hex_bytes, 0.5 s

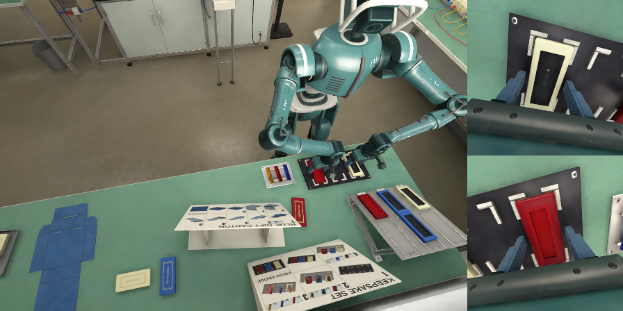R 425 956 430, 0 100 1, -98 0 -20, 66. L 619 955 467, 0 100 0, -98 0 -20, 66. Base. Camera 990, 1 88 47, 100 -1 0

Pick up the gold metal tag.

78FBDB65E8038097E2AC0BC872257B8049FD8024EF800800800
